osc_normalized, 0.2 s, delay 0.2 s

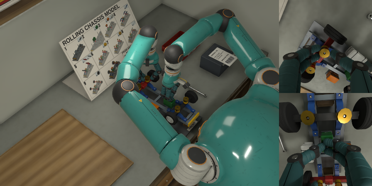R 391 -55 107, 0 0 -100, -8 100 0, 0, tips 0 -9 144, 12 3 143, -12 4 143. L 531 -72 115, 0 0 -100, -79 -61 0, 21, tips 0 19 145, 12 -18 147, -12 -20 147. Base. Camera -257 808 1315, 46 -49 -74, -73 -68 -1

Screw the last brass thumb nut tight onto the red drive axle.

[0.000, 0.000, 0.000, 0.000, 0.000, 0.000, 1.00, 0.000, 0.000, 0.000, 0.000, 0.000, 0.000, 0.000, 0.000, 0.000, 0.000, 0.000, 0.000, 0.000, 0.000, 0.000, 1.00, 0.000, -0.083, -0.082, 0.000, 0.050, -0.026, 0.000, 0.051, -0.015, 0.000, 0.000, 0.000]
